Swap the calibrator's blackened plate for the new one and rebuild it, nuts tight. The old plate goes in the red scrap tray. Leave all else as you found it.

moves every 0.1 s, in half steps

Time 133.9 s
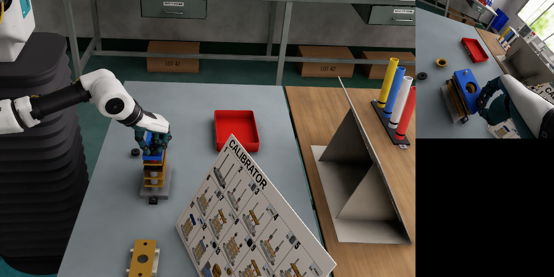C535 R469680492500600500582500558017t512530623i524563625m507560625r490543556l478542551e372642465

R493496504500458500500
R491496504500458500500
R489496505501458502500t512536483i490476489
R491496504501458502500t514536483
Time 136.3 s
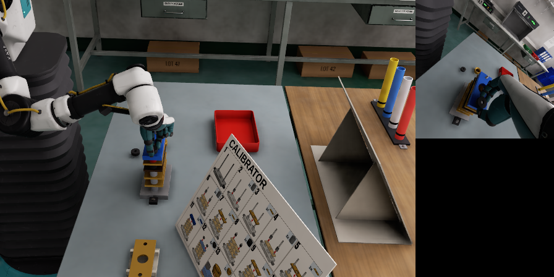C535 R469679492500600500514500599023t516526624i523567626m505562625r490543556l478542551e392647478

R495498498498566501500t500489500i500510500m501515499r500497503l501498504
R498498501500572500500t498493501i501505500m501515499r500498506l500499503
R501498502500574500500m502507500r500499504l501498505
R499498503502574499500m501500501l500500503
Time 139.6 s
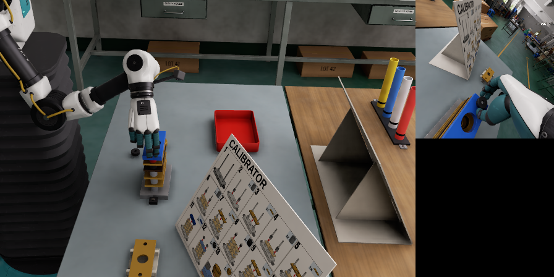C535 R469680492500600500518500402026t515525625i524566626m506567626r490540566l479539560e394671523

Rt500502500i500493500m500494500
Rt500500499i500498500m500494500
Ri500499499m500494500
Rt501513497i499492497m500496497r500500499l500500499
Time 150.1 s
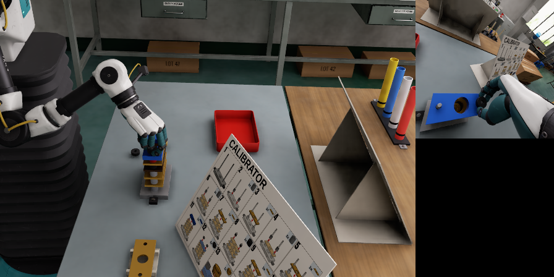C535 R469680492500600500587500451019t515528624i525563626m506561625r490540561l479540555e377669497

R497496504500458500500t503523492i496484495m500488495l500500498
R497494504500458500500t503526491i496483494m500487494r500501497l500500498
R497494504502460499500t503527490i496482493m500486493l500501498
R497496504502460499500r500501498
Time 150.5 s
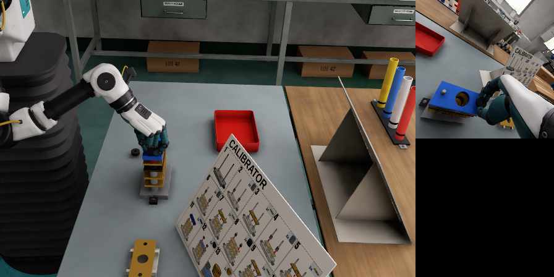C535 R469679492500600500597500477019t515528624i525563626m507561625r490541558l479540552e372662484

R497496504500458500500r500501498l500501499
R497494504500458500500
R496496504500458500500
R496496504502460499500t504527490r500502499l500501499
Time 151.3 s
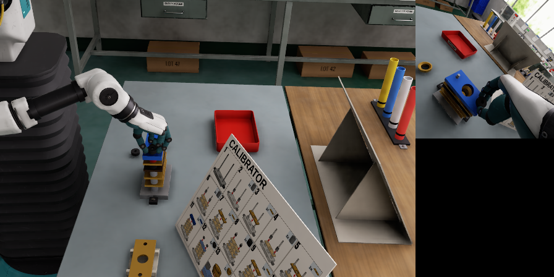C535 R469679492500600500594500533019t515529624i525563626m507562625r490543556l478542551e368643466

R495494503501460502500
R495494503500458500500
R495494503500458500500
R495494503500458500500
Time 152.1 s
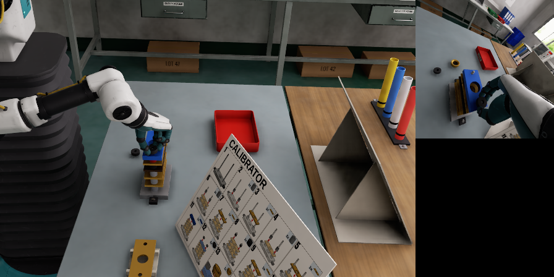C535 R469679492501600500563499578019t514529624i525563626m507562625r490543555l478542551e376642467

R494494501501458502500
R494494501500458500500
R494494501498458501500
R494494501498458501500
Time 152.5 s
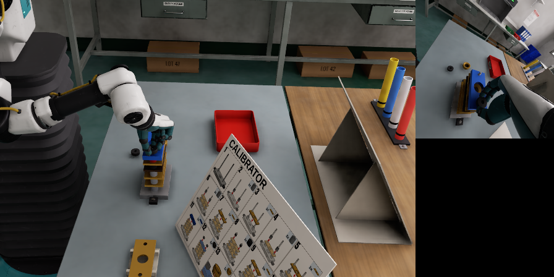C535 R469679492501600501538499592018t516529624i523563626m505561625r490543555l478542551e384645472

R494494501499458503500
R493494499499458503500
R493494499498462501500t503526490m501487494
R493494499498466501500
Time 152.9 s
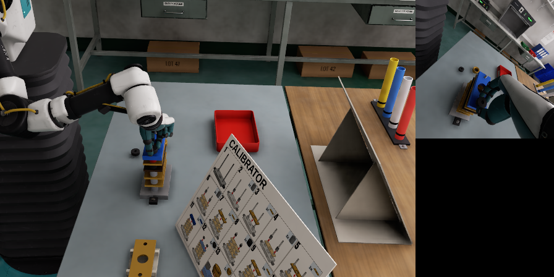C535 R469679492500600501512499599018t517528624i523563626m505560625r490543555l478542551e392647478

R493494499498476501500
R493496499499484503500
R492496497498492501500
hold
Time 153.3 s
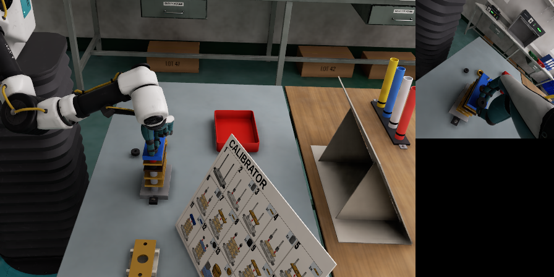C535 R469679492501600501499499600019t516528624i523563626m507561626r490543555l478542551e396648481

Rt502527490
hold
hold
R495496498499508503500t502514496i499491497m499493497
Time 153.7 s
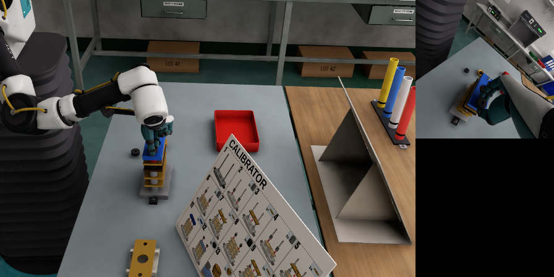C535 R469679492501600501499499600019t515528624i523563626m507561626r490543556l478542551e396648481

R495496498499518503500t501500500i499500500m500499500
R495494498498534501500t501498500i500502500m500502500
R495496498498548501500t502496500i500504500m501504500
R495496498498562501500t501490500i500511499m500511499r500499502l500499501
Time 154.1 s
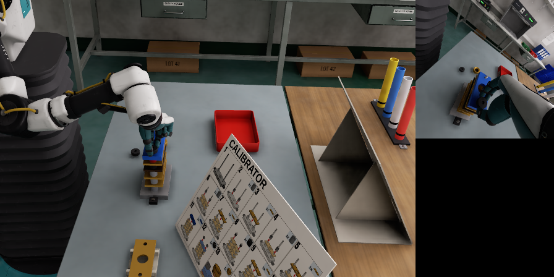C535 R469679492500600500518500598025t515526624i524566626m506565626r490543556l478542551e390647477

R497496499500570500500i500513499m500513498r500496504l501497503
R498496501500574500500t499495500i500508499m500512498r500499505l500499504
R499498503500574500500i500502500m500504500r500499503l500499503
R499498503500574500500m500499501r500500506l500499506
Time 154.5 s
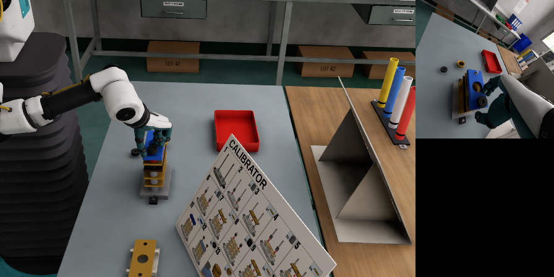C535 R468679492500600500562500579044t515518624i524576625m507578624r490541560l478540554e377642467

R499496503500572500500i500499500m500497501
R499496503500574500500i500499500r500500504
R501498502499574498500r500500502
R499498503499574498500
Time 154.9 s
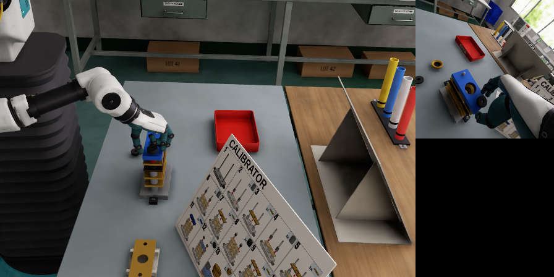C535 R468679492499600500589501546042t515518624i524575625m507575625r490541565l478539559e369642465

R499498503500572500500
R499496503500574500500
R502498504500574500500
R502498504500574500500
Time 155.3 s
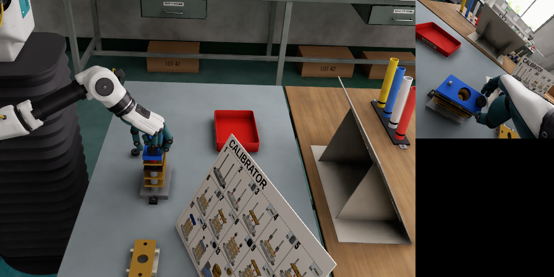C535 R468679492501600501600499492042t515518624i524575625m507575625r490540566l478539559e369656476

R500498504498574501500
R499498503499574503500
R499500503499574503500
R499500503499572503500
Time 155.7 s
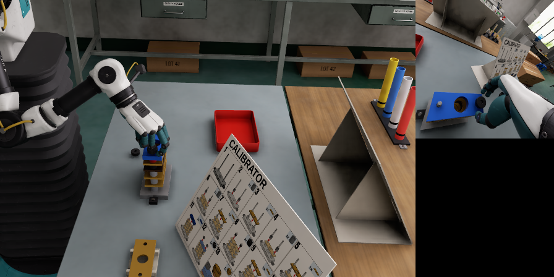C535 R468679492501600501584499446042t515518624i524575625m507575625r490540566l478539559e377670499

R500500504499572503500
R500498504499572503500
R500498504499572503500
R500498504499566503500
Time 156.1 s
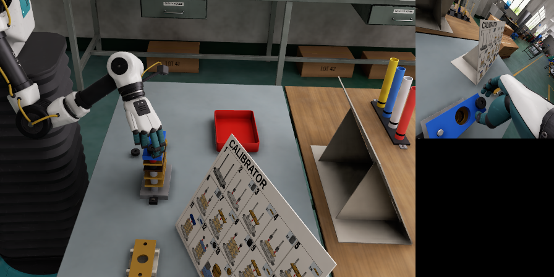C535 R468679492501600500549500413042t515518624i524575625m507575625r490540566l478539559e388673516

R499498503499556503500
R499498503499542503500
R498498501500528500500
R498496501500514500500
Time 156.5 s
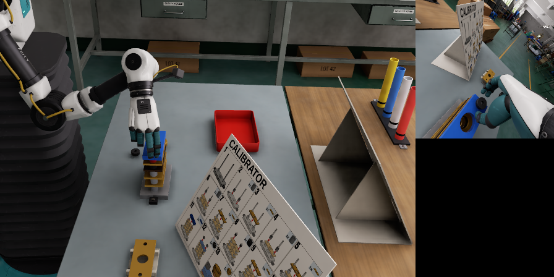C535 R469679492500600500520500402042t515518624i524575625m507575625r490540566l478539559e394671522

hold
R497496504
hold
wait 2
R499498503t500505500i500495500m500495500
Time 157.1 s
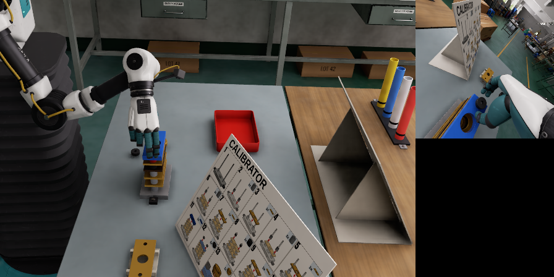C535 R468679492500600500518500402042t515518624i524575625m507575625r490540566l478539559e395671522

R499500503
Ri500495500m500495500
Rt500504500i500495500m500495500
R498498501500496500500i500495500m500495500
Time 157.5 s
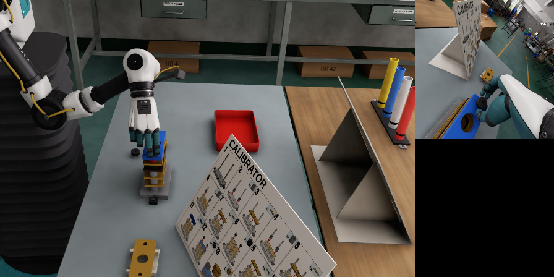C535 R469679492500600500518500402031t515523624i524569625m507569625r490540566l478539559e395671523

R498498501500490500500t500504500i500495500m500495500
R498498501500480500500t500504500i500495500m500495500
R496496502500472500500t500499500i500495500m500495500
R496496502500464500500i500499500m500494500
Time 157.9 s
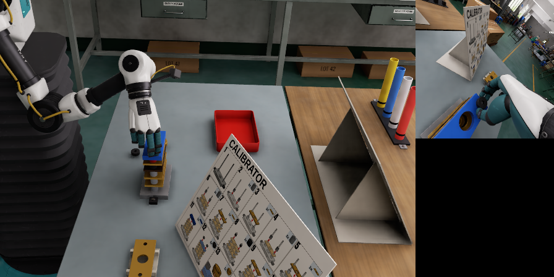C535 R469679492500600500532500405024t515525624i524564626m507563626r490540566l478539559e392672521

R497496504499462498500t500506499i500497499m500498499
R497498504499458498500t501518496i499492497m499493496r500500498l501501498
R497496504500458500500t502527491i498487495m499489494r500500497
R499496503500458500500t502527490i498485495m499487494l501501497
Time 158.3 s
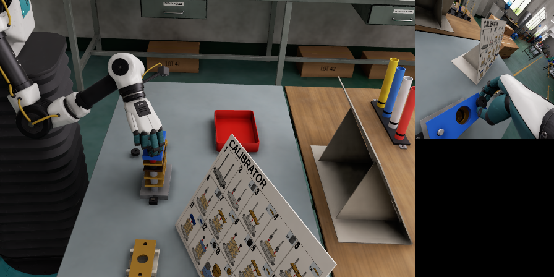C535 R468680492500600500557500418019t516528624i524564625m506561625r490540564l479540557e386673515

R499496503500460500500t502527491i497484495r500500497
R499496503500460500500t502526491m500487494r500500497l500500498
R498496501500458500500l500500498
R498496501500458500500r500500497l500500498
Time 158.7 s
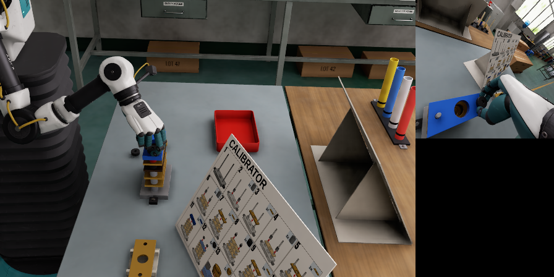C535 R469680492500600500578500437019t516528624i524564626m506561625r491540561l479540555e381672506

R499496503502458499500
R499494503502460499500t501526490r499500497l500501498
R497494504500460500500
R497494504500458500500
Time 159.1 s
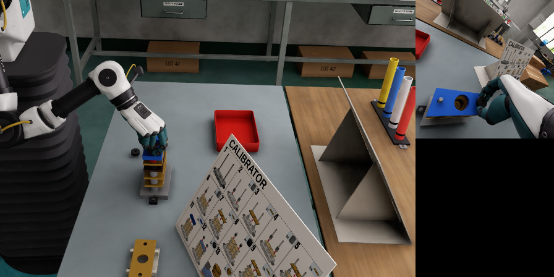C535 R469680492500600500592500461019t516529624i524564626m507561625r490540558l478541552e375668494

R497494504500458500500i498483494r500501499l500501498
R497494504502460499500
R497494504502458499500
R497494504502458499500r500501499
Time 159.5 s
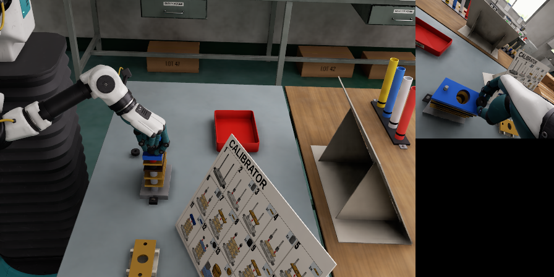C535 R469679492500600500599500488018t516529624i525564626m507562625r490541557l478542551e371660481

R497494504500458500500
R497494504500460500500
R497494504500460500500
R497494504500458500500
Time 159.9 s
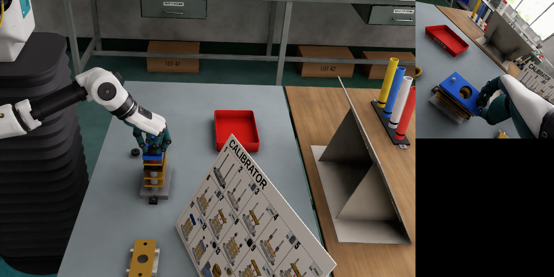C535 R469679492500600500599500516018t515529624i525564626m507562625r490542556l478542551e368650471

R497494504500458500500
R497494504502458499500
R496494502502460499500
R496494502500460500500
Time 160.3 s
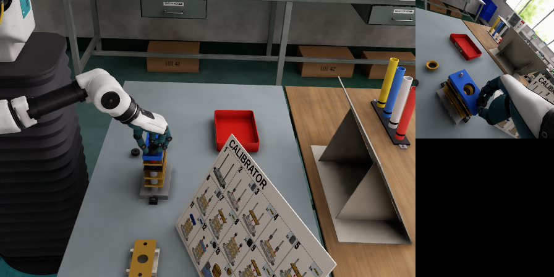C535 R469679492500600500591500542018t514529624i525563626m507562625r490542556l478542551e369642465

R497494504500458500500
R496494504500458500500
R495494503500458500500
R495494503500458500500
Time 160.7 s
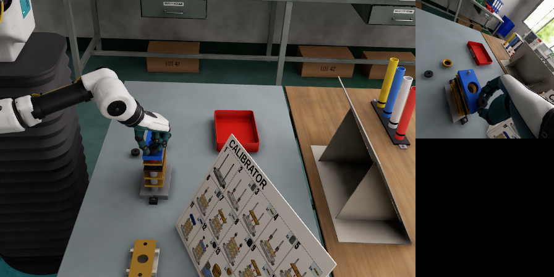C535 R469679492500600500575500566018t514529624i525563626m507563625r490542556l478542551e372641465

R496494502500458500500
R496492502500458500500t505525491r500501499
R496492502498458501500
R496492502498458501500
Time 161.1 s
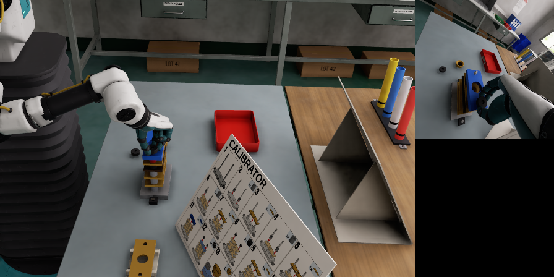C535 R469679492501600500554500584018t514529624i525563626m507562625r490543556l478542551e378643468

R494494501499458503500
R494494501501458502500
R494494501500458500500
R494492501498458501500
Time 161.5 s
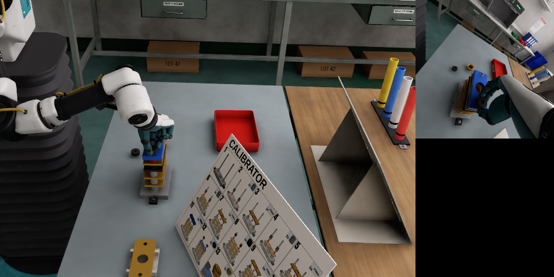C535 R469679492501600501529499596018t514529624i525563626m507562625r490543556l478542551e386646473

R494492501498458501500
R494492501498462501500
R494492501498466501500
R496494500498476501500
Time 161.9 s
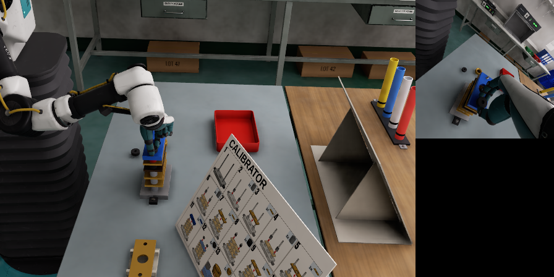C535 R469679492501600501505499600018t514529624i525563626m507562625r490543556l478542551e394647479

R496494500499484503500t506526490i496483493m499486494
R496494500499492503500
hold
hold
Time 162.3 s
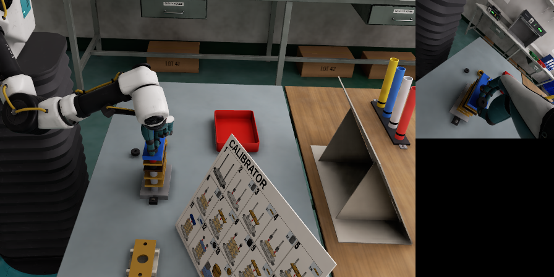C535 R469679492500600501499499600018t515529624i524563625m506562625r490543556l478542551e397648481

R493494499498508501500t503520494i497487496m500490496
R493494499498518501500t501507499i499496499m500497499
R495494498498534501500t500499500i500501500m500501500
R495494498498548501500t501497500i501503500m500503500
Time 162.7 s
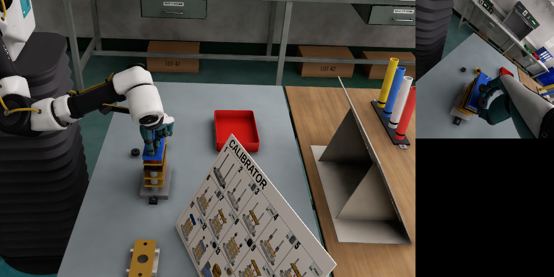C535 R469679492500600500514500599022t514527624i524565626m506565626r490543556l478542551e393647479

R495496498500562500500t502495500i500505500m500504500
R497496499500570500500t501489500i500512499m500511499r500499504l500498504
R500496500500574500500t500492500i499510499m500511498l500499503
R501496502500574500500t500496500i499506500m500509499r500498507l501498506
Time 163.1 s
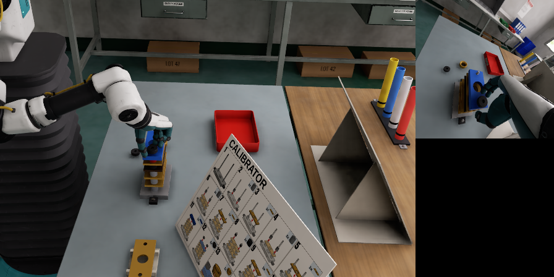C535 R468679491499600500557500582042t515518624i524576625m506576625r490542559l478540554e381644469

R499498503499574498500m500502500r500499503l501499503
R499498503499572498500i500499500m500498500r500500502l500500502
R499496503499572498500m500497500r500500502l500500502
R500496504500572500500
